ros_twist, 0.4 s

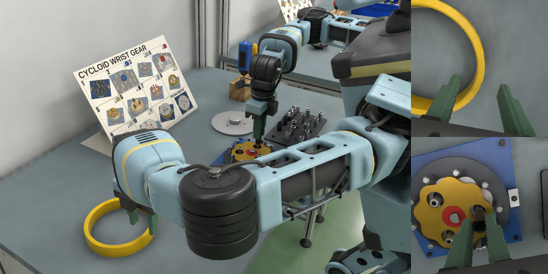R 389 -18 96, 0 0 -100, 0 -100 0, 17. L 459 431 66, 0 0 -100, -100 0 0, 47. Base. Camera 12 855 688, 46 -70 -54, -84 -54 0

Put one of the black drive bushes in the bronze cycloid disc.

right_twist: {linear: {x: 0.000, y: 0.000, z: -0.017}, angular: {x: 0.00, y: 0.00, z: 0.00}}
right_gripper: {position: 0.000}
left_twist: {linear: {x: 0.000, y: 0.000, z: 0.000}, angular: {x: 0.00, y: 0.00, z: 0.00}}
left_gripper: {position: 0.047}
cmd_vel: {linear: {x: 0.000, y: 0.000}, angular: {z: 0.000}}
